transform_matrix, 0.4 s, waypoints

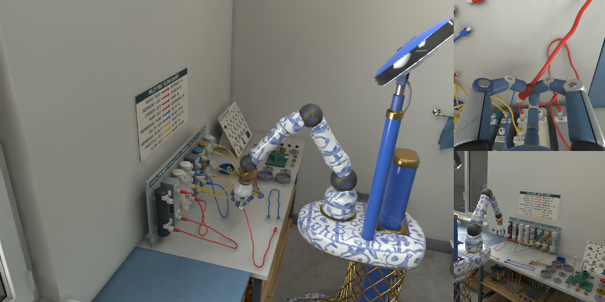R 496 78 174, 14 -12 -98, 72 69 2, 8, tips 0 -14 131, 10 8 130, -2 10 130. Base. Camera 174 1535 1158, 23 -87 -43, -96 -27 2
matrix: -0.678 0.721 0.140 0.496 0.711 0.693 -0.123 0.078 -0.186 0.016 -0.982 0.174; gripper: 0.008; thumb: 0.000 -0.014 0.131; index: 0.010 0.008 0.130; middle: -0.002 0.010 0.130
base: 0.000 0.000 0.000

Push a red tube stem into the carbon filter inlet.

matrix: -0.872 0.360 0.333 0.572 0.356 0.932 -0.074 0.144 -0.336 0.054 -0.940 0.236; gripper: 0.016; thumb: 0.000 0.010 0.113; index: -0.016 -0.009 0.102; middle: 0.017 -0.010 0.102
